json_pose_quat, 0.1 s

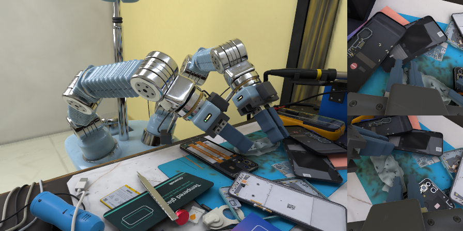R 745 -71 801, 47 65 -60, 86 -49 15, 13. L 761 29 799, 72 4 -69, 6 -100 0, 13. Camera 1040 -453 1031, -76 54 -35, 57 82 2
{"right": {"position": [0.745, -0.071, 0.801], "rotation": [0.166, -0.755, -0.478, -0.416], "gripper": 0.013}, "left": {"position": [0.761, 0.029, 0.799], "rotation": [0.010, -0.919, -0.027, -0.393], "gripper": 0.013}}

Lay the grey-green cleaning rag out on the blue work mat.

{"right": {"position": [0.750, -0.071, 0.806], "rotation": [0.159, -0.753, -0.472, -0.431]}, "left": {"position": [0.767, 0.029, 0.804], "rotation": [0.012, -0.910, -0.026, -0.413]}}
